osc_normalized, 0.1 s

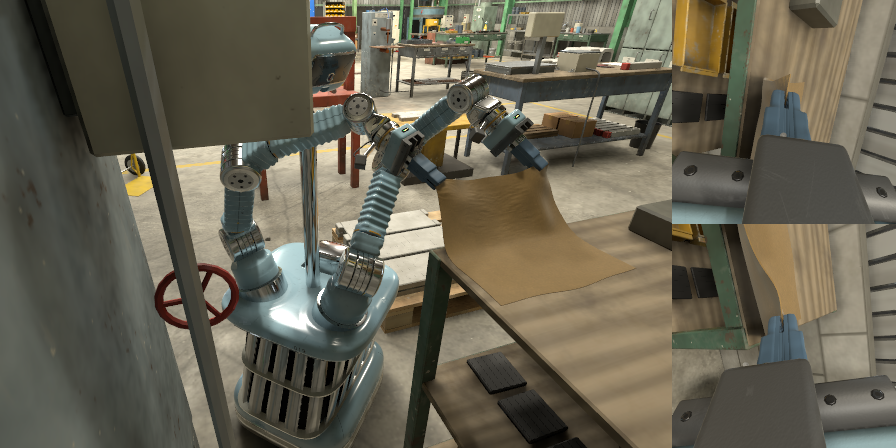R 130 394 1019, 26 86 -45, 35 35 87, 2. L -50 574 1020, 19 79 -58, 45 46 77, 2. Camera 860 537 1311, -78 -39 -48, -45 89 -1

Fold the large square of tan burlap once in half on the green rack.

[0.000, 0.000, 0.000, 0.000, 0.000, 0.000, 1.00, 0.000, 0.000, 0.000, 0.000, 0.000, 0.000, 1.00]
